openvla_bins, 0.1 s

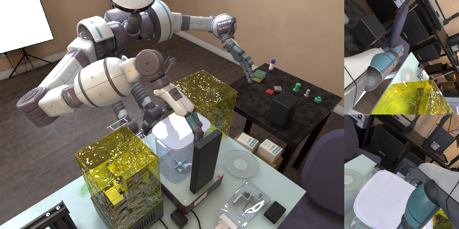R 32 46 873, 3 76 65, 70 45 -56, 119, tips 22 -25 146, 30 141 148, 6 141 150. L 280 -230 1205, -47 76 -45, -82 -57 -11, 35, tips 72 -128 91, 38 -177 120, 6 -189 125. Camera 934, 1 -74 -68

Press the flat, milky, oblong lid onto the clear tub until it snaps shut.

128 126 127 128 128 128 255 127 128 128 128 128 128 128 129 128 128 128 128 128 128 128 74 128 128 128 128 128 128 128 128 128
